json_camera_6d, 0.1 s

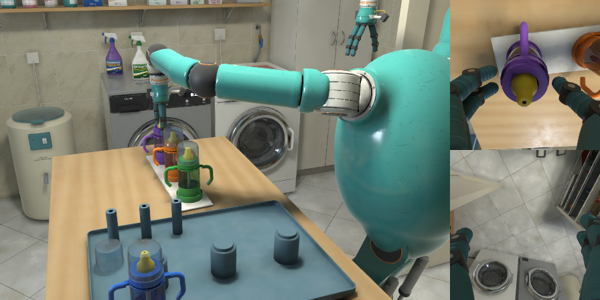R 500 -363 1553, 0 93 37, -79 23 -57, 126, tips 0 -75 146, 12 74 147, -12 74 147. L -205 -74 1405, 0 93 36, 23 35 -91, 67, tips 0 42 146, 12 -41 146, -12 -41 146. Base. Camera 580, 0 -93 -37
{"right": {"position": [0.500, -0.363, 1.553], "rotation": [0.618, 0.295, -0.729, -0.786, 0.230, -0.573], "gripper": 0.126, "thumb": [0.000, -0.075, 0.146], "index": [0.012, 0.074, 0.147], "middle": [-0.012, 0.074, 0.147]}, "left": {"position": [-0.205, -0.074, 1.405], "rotation": [0.974, -0.083, 0.212, 0.227, 0.354, -0.907], "gripper": 0.067, "thumb": [0.000, 0.042, 0.146], "index": [0.012, -0.041, 0.146], "middle": [-0.012, -0.041, 0.146]}, "base": [0.000, 0.000, 0.000]}

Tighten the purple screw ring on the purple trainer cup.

{"right": {"position": [0.500, -0.363, 1.553], "rotation": [0.618, 0.295, -0.729, -0.786, 0.231, -0.573], "gripper": 0.126, "thumb": [0.000, -0.075, 0.146], "index": [0.012, 0.074, 0.147], "middle": [-0.012, 0.074, 0.147]}, "left": {"position": [-0.205, -0.073, 1.405], "rotation": [0.975, -0.081, 0.209, 0.224, 0.354, -0.908], "gripper": 0.061, "thumb": [0.000, 0.038, 0.145], "index": [0.012, -0.037, 0.146], "middle": [-0.012, -0.037, 0.146]}, "base": [0.000, 0.000, 0.000]}
